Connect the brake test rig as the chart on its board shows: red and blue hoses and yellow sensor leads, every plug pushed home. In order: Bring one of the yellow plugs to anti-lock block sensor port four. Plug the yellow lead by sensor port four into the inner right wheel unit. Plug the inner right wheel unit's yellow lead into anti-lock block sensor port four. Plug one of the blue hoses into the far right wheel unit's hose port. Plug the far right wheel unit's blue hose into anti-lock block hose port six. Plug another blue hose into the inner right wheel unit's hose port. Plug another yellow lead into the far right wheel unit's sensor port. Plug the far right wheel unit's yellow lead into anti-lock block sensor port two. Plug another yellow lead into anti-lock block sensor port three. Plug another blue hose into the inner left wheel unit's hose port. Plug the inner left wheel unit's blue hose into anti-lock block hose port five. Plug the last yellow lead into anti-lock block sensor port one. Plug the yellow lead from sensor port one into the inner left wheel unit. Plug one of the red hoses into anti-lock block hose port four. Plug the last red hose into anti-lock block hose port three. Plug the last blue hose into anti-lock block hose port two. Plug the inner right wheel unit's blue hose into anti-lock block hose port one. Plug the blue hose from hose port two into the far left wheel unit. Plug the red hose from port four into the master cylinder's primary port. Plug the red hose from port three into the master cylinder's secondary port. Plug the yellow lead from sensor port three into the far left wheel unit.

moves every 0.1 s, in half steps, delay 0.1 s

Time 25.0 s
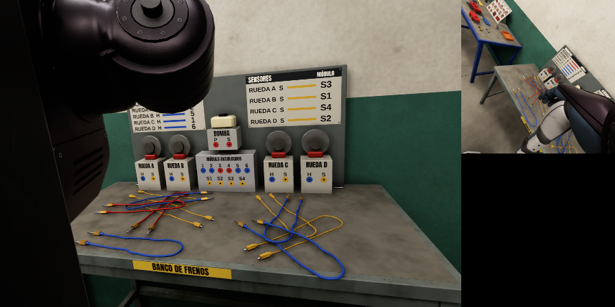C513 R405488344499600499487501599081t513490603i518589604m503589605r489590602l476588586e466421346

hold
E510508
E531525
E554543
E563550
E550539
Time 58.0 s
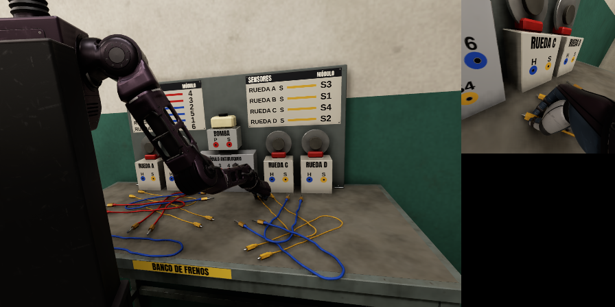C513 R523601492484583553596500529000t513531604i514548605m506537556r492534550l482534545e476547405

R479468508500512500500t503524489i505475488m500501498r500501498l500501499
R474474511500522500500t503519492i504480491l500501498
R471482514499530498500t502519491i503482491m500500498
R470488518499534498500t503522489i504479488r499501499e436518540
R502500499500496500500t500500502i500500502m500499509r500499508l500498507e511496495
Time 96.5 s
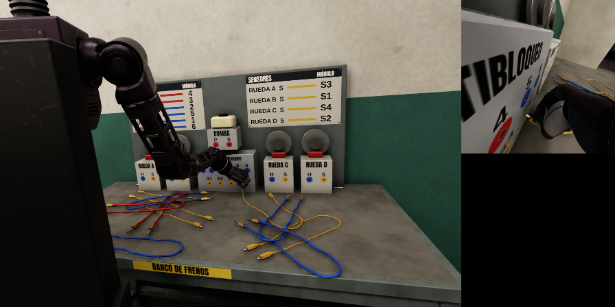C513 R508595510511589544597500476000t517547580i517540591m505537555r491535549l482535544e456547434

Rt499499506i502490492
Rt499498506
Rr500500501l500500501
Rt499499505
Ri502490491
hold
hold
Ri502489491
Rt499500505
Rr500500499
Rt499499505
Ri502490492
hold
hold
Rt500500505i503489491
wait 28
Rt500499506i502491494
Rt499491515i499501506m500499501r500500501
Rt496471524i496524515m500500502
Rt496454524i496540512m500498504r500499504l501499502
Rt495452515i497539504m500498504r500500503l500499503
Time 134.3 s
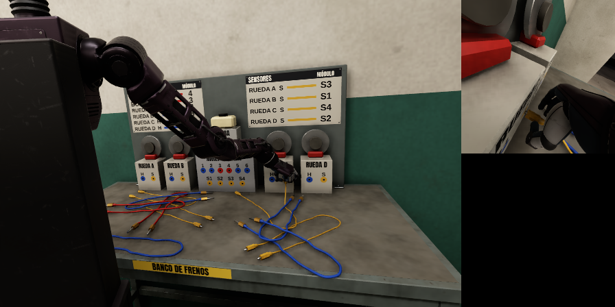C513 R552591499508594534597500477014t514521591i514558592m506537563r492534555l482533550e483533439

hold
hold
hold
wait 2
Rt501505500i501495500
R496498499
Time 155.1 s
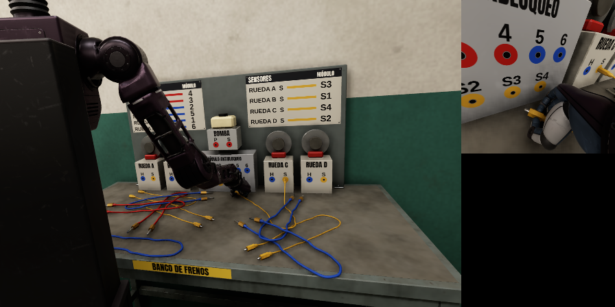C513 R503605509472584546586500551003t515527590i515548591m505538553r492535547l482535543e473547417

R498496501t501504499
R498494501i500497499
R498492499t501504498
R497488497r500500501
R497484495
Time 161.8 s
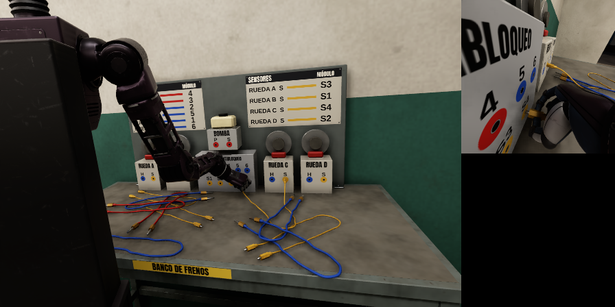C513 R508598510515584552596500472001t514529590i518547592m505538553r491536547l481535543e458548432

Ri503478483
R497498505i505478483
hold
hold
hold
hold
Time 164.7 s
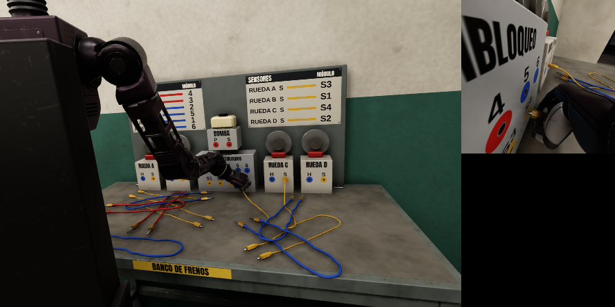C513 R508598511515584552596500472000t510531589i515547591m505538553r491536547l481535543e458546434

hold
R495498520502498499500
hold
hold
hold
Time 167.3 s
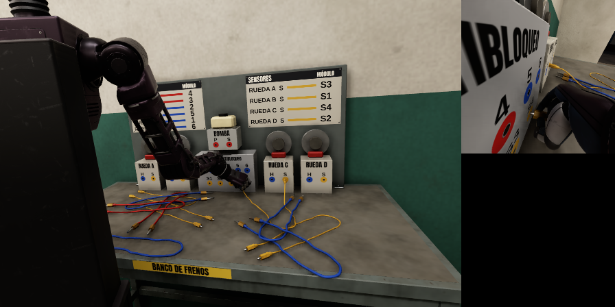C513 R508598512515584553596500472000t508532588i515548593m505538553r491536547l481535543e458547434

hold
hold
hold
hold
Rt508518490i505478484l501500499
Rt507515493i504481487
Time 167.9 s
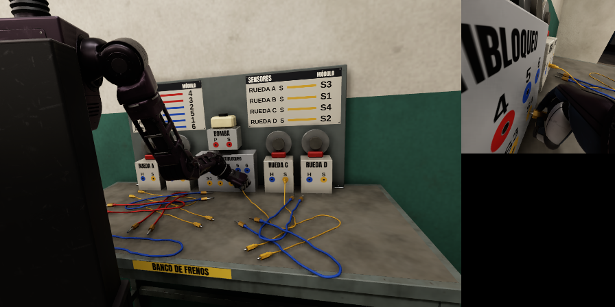C513 R508598512515584552596500472000t509532588i515548593m505538553r491536547l481535543e458547433

R495498503t507513494i503483489
R495500505t507511495i503484490
Ri503485491
Rt506510496i502486491
Rt506509496
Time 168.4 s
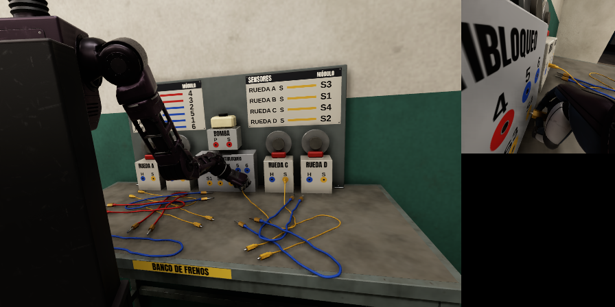C513 R508598512515584552596500472000t510531589i516548593m505538553r491536547l482535542e458547433

Ri503487492
hold
Rt505509497i502488493
hold
hold
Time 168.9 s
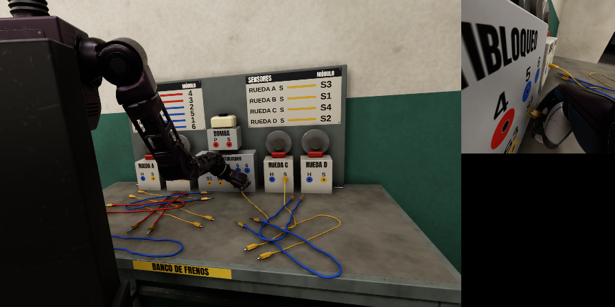C513 R507598512515584552596500472000t511530589i515548593m505538553r491536547l482535542e458547433

hold
R496498507
hold
hold
R496498507
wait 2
R494498510t505513494i503485490
R495498512i503484490
Ri503484489
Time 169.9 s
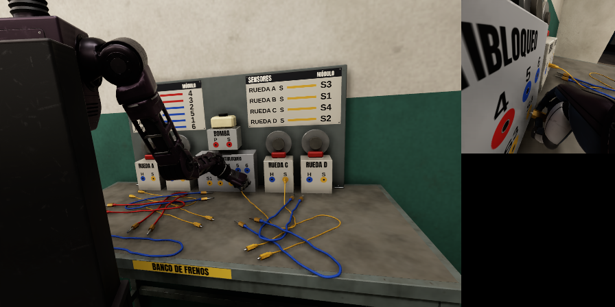C513 R507598512515584552596500472000t511530589i516548593m505538553r491536547l482535542e458547434

Rt505513494
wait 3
R495498512
hold
R495498514
hold
R495498512
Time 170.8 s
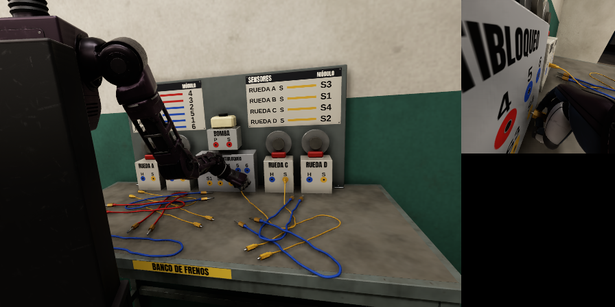C513 R507598512515584552596500472000t510531589i515548593m505538553r491536547l482535542e458546434

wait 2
R494498510t505510496i503486491
R494500508t504508497i502487493
R495500505t504507498i502489494
R495500503t504506498
R495500503t504506499i501490495
R494502502t504505499
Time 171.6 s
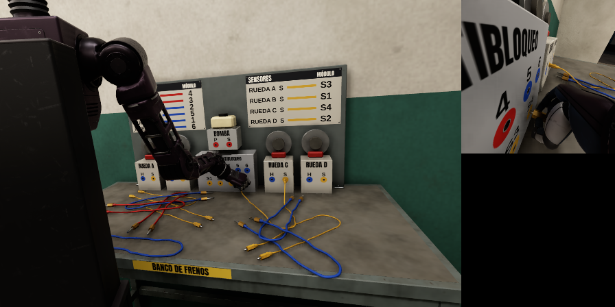C513 R507598512515584553596500472000t510530589i515548593m505538553r491536547l482535542e458547434

Rt503505499i501491495
hold
R495500503
Rl500500501
hold
Rr500500501
Rm500500501
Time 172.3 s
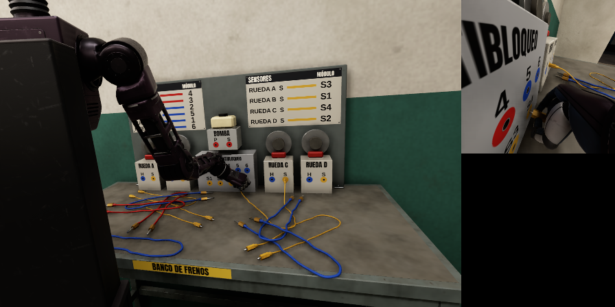C513 R507598512515584553596500472001t511530590i515548593m505538553r491536547l481535543e458547433

Rt502505499i502492496
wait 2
R499500502500502500500
R501500502500504500500
R501500502500504500500
hold
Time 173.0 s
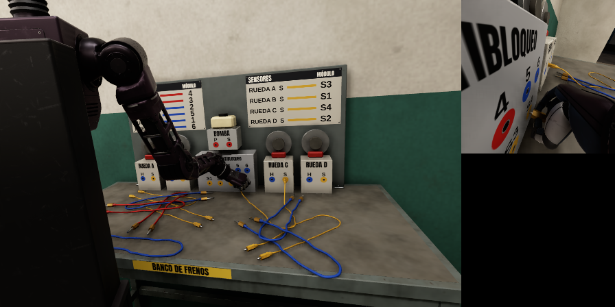C513 R507598512516584552596500471001t511529590i516548594m505538554r491536548l481535543e458547434

hold
hold
hold
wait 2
R499500502498504501500
R499500502498506501500
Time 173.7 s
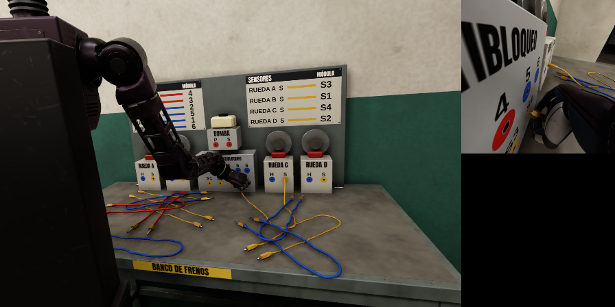C513 R508598512516584552595500470001t511529590i516548594m505538554r491536548l481535543e458547434

hold
hold
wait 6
R499498502
hold
hold
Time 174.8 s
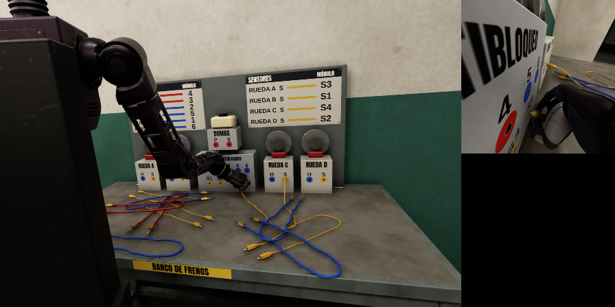C513 R508598512517584551595500468001t510529590i516548594m505538554r491536548l481535543e457546435

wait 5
Rt502503499i500496498
R498500501t500499500i500499500
Rt500498500i500502500
Rt500496500i500504499
Rt500491501i499510498m500499502r500500501l500500501
Rt502491501m500499505r500498503l501498503
Rt504497500i499505499m500499506r500499503l500499503
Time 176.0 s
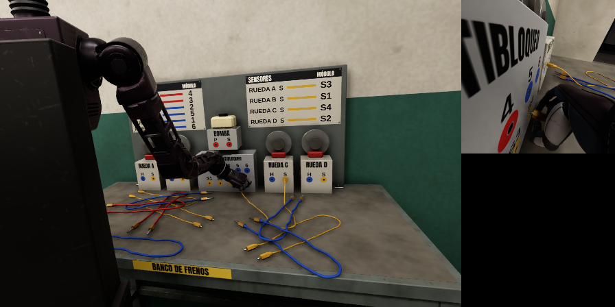C513 R507598512517584551595500468011t510523591i515555593m505537555r491536548l481535544e457546435

Rm500500505r500498504l501498504
Ri499499500m500500505r500498503l500499503
Rr500499503
Rm500501504
Rm500501504l500500501
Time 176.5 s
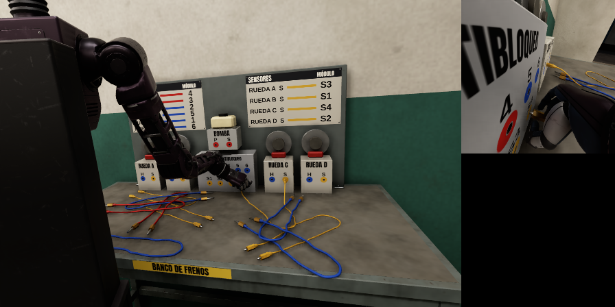C513 R507598512517584551595500468013t514522590i514557592m505536561r491533553l482533548e457546435

Rr500500501
Rr500500501l501500501
Rr500500501
R499498498
R499496498
R497496497502500499500
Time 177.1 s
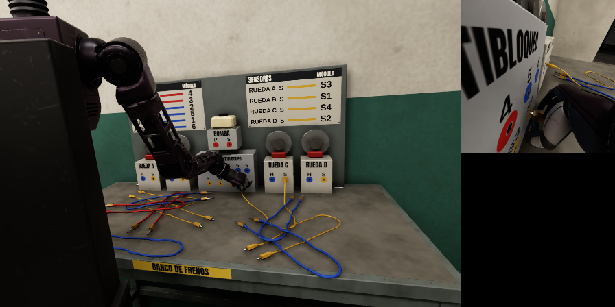C513 R507597512517584551595500468013t514522590i514557592m505537563r491533555l482533550e457546435

R496496493502498499500m500500501
R496496491502496499500
R496498486502494499500m500500499
R496500486502492499500
R498502486502492499500m500500498
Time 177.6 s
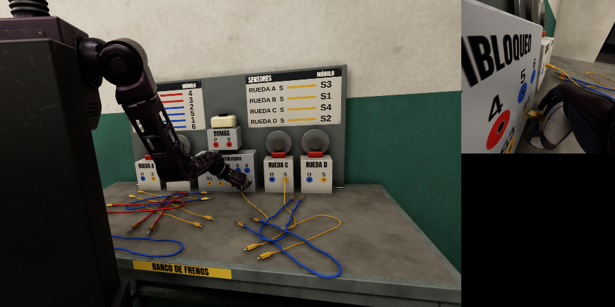C513 R507597510516584553595500470013t514522590i514557592m505537564r491533555l482533550e457548431

R499502488504492499500
R497502488504494499500
R497504490502496499500
R496504493
R497502497
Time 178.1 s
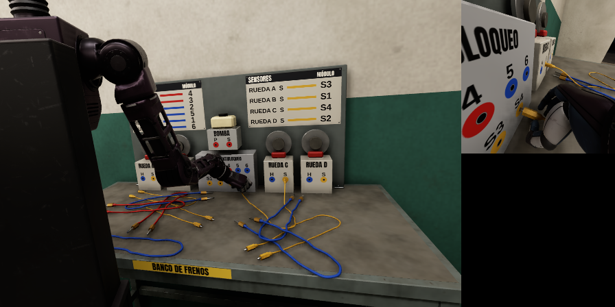C513 R507598507513582555597501475013t514522590i514557592m505537562r491533555l482533550e458550426

hold
hold
Rt501505500i501494499
R498500501
hold
Rt500502500i501495500
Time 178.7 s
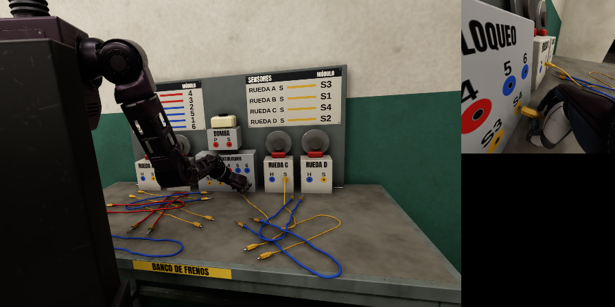C513 R507598507513582555597501476008t515525590i515553592m505537562r491533555l482533550e458550426

hold
Rt499501500i500496500
Rt500502500i500495500
Ri499500500
Rt500499500i500499500
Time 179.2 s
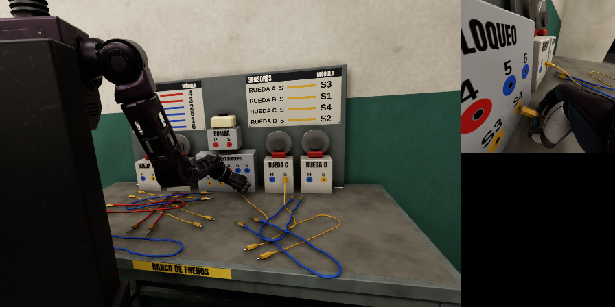C513 R507598507513582555597501476003t514527590i515548592m505537562r491533555l482533550e458550426

Rt500505497i501494496m500500499r500500499l500500499
Rt501511494i502488493m500500497r500500498l500500498
Rt502515492i503486491
Rm500500497r500500498l501500498
Rt502515492i500485490m500500497r500500498l501500498
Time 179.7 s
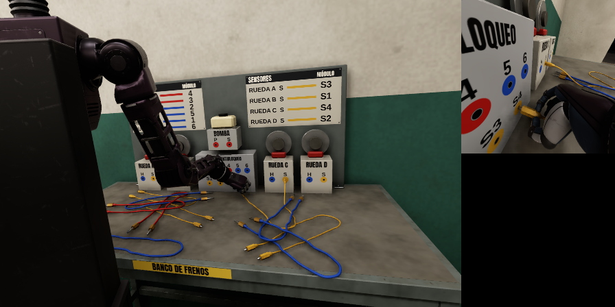C513 R507598507513582555597501476002t515528590i518548592m505537560r491533553l482533548e458550426

Rr500500498
Ri503486491m500500497r500500498l500500498
Rr500500498l500500498
hold
Rt503513493i503488493m500500498r500501498l500500498
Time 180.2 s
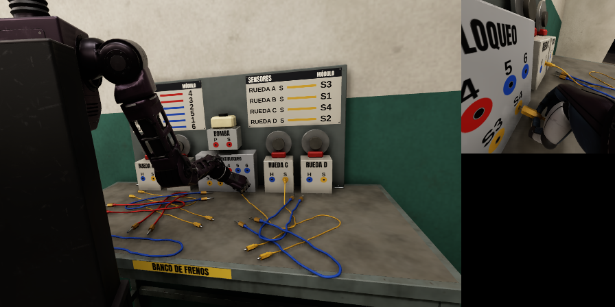C513 R507598507513582555597501476001t514528590i515547592m505537556r492533551l483533545e458550426

Rt502508496i502492496m500500498r500501498
R498498501t502507497i501493497m500500498l500501499
R499498504m500501498
Rt502509496i501491495r500501499
Rt502508497i502492496l500501499
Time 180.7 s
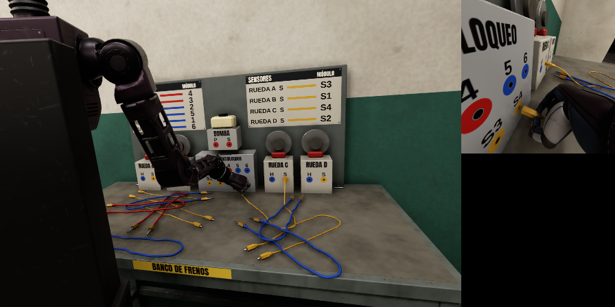C513 R507598507513582555597501476001t514529590i515547592m505537553r492534548l482534543e458550426

Rt503509496i502491495
Rt502511494i501489493r500501499
R497498505t502512494i501487492
Rt502514493i501486491
Rt503515492i502485490
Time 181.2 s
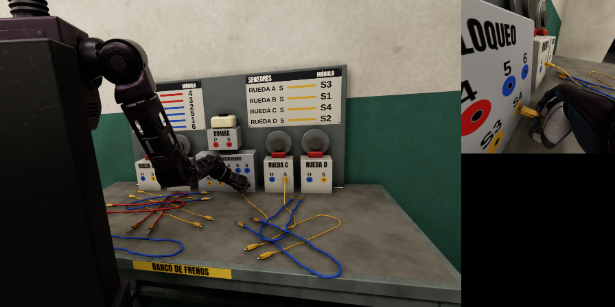C513 R507598507513582555597501475001t514529590i516547592m505538552r492536547l482535543e458550426

hold
hold
R500498506
R498498509
R498498509
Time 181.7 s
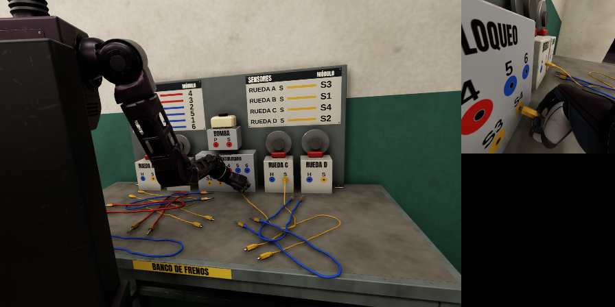C513 R507598507513582555597501476000t513529590i515547592m505538552r492536547l482535543e458549427

hold
hold
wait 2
R499498511
R500498515
hold
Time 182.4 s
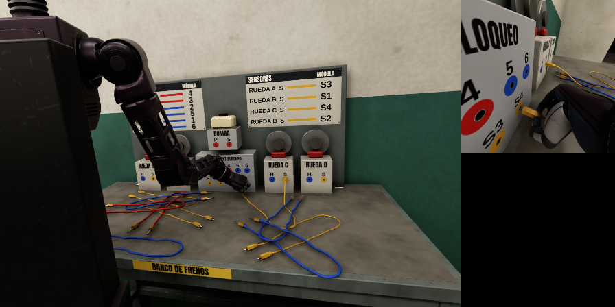C513 R507598507513583555597501475000t513530590i515547592m505538552r492536547l482535543e458549427

hold
hold
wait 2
R500496515
R499496519
Rt505514492
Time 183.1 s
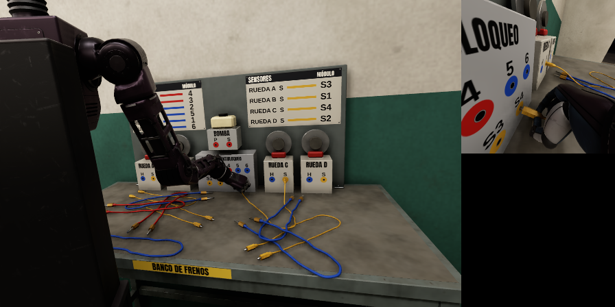C513 R507598508513583555597501475000t513530590i515547592m505538552r492536547l482535543e458549428

hold
R498496517
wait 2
R499496519
R500494523
Rt504514492
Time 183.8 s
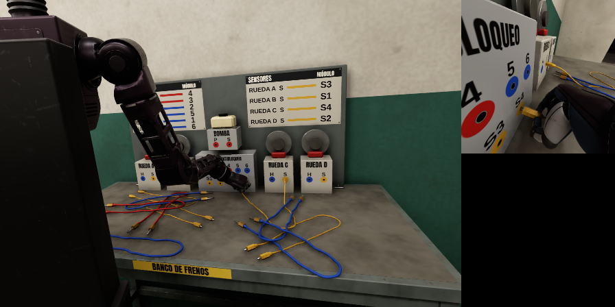C513 R507598508513583555597501475000t512530590i515547592m505538552r492536547l482535543e458549428

hold
hold
hold
hold
R498496523
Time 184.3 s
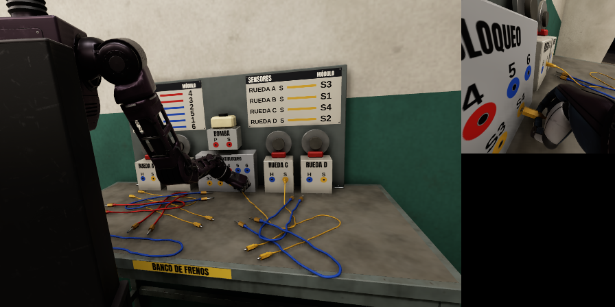C513 R507598508513583555597501475000t512530589i515547592m505538552r492536547l482535543e458549429

R498496525
hold
hold
hold
hold
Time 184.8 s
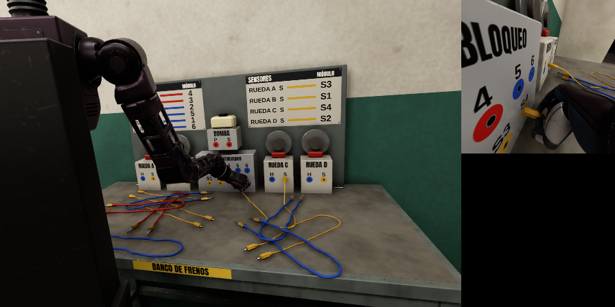C513 R507598510513582555597501475000t510530589i515547592m505538552r492536547l482535543e458548430

hold
R498498517
R499496519
hold
hold
R499498519
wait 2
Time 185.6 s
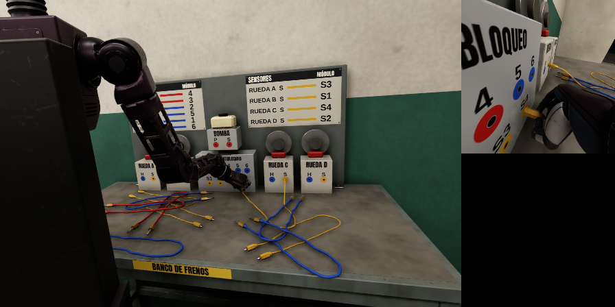C513 R507598510513583555597501475000t510530588i515547592m505538552r492536547l482535543e458548430

R500498515
R498500509
R497500505
R498500501
R498500499
R498500499
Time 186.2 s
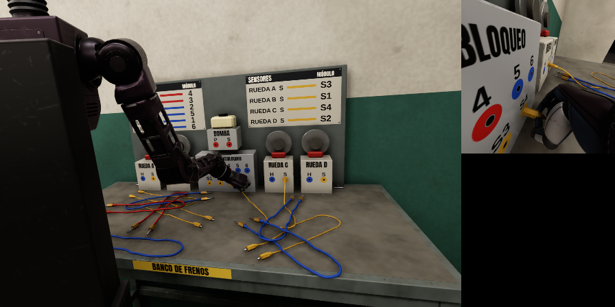C513 R507598509513582555597501476000t511530589i516546592m505538552r492536547l482535543e458549429

R498500499
R496500499
R496500499
Rt503511495i502490494l500501500
Rt502506498i501493497
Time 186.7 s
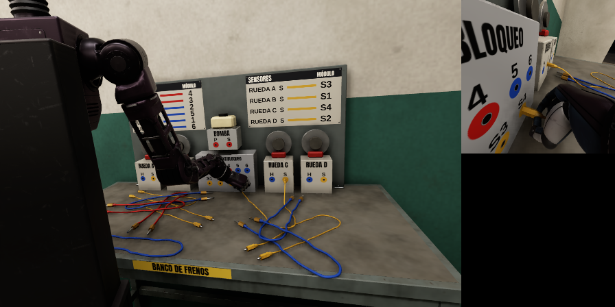C513 R507598509513582555597501476000t513530589i516545591m505538552r492536547l482535543e458549428

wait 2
Rt502507497
hold
Rt502504498i501497497m500499502r500500501l501499502
Rt501497500i500505499m500498506r500499505l501497503
Rt501493501i499511500m500500507l500499505
Rt500492501i498511500m500501507r500498507l500499506
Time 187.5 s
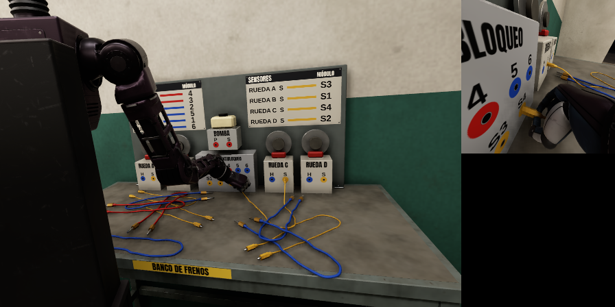C513 R507598509513582555597501476000t514529590i516547591m505537554r492535548l482534544e458549428

Rt500493501m500500505
Rt500497500r500499503l500499502
Ri500501500r500500502l500499501
Rt500501500i500499500
Ri500499500
Rm500501501
hold
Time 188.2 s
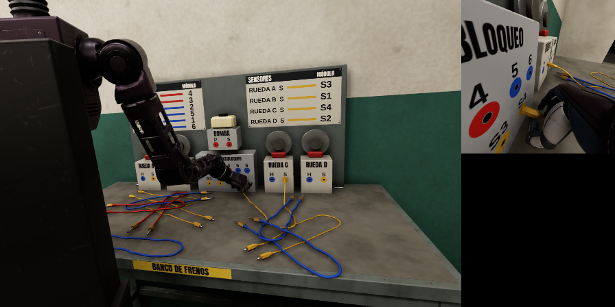C513 R507598509513582555597501476013t514522591i514557591m505537562r492533556l482532550e458549428

Rr499501500
Rm499500501
hold
hold
Rr501500500
hold
R499500498
hold
hold
Rm501500500
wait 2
R499490496m500501500
R498480492500498500500
R495470489500496500500
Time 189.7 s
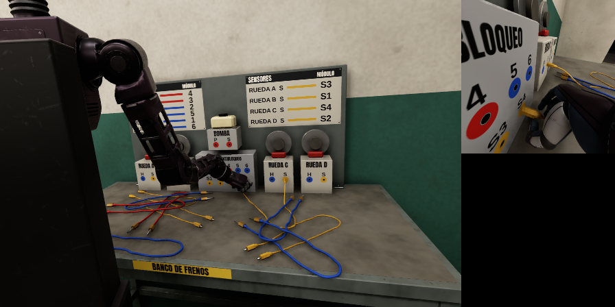C513 R507598508513582555597501476013t514522591i514557592m506537563r492534556l482532550e458549428

R495464487498494499500e510504477
R498462484498490499500m500499500
R501462479496484499500
R504466474494480502500
R504468470494478500500
